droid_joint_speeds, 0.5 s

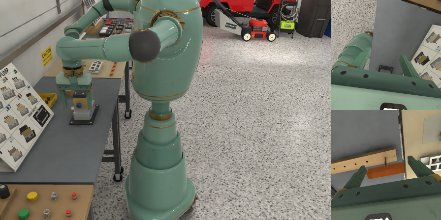R joints 91 63 -120 91 -111 69 22, 433 -414 940, 0 0 -100, -21 -98 0, 110. L joints 106 67 -114 116 -118 92 -82, 398 328 1070, 0 0 -100, 98 -21 0, 77. Torso joints 437. Base. Camera 331 1276 1567, -24 -84 -49, -97 25 4

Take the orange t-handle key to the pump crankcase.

[0.00, -0.01, 0.00, -0.01, 0.01, 0.00, -0.01, 0.34, 0.00, 0.00, 0.00, 0.00, 0.00, 0.00, 0.00, 0.30, 0.000, 0.000, 0.000, 0.000]
